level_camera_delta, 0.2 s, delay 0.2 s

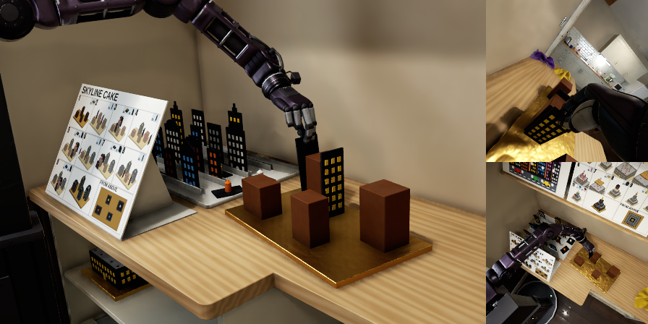R 109 321 1125, 15 97 -21, 47 -26 -84, 0, tips 12 33 105, 19 46 106, 5 46 105, -9 35 50, -18 34 45. Base. Camera 486, -2 31 95, 100 8 0

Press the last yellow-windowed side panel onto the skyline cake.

R510499486497501497499t500506498i499497499m500497498r500500500l501499500 B500500500
